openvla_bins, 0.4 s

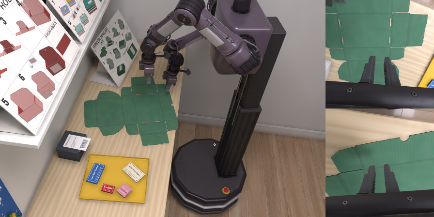R 24 -115 1851, -23 68 70, 9 73 -68, 16. L -71 -142 1605, -5 68 73, 9 73 -68, 16. Base. Camera 1349, 5 -68 -73

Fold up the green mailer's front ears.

128 128 128 128 128 128 36 128 128 128 128 128 128 36 119 98 127
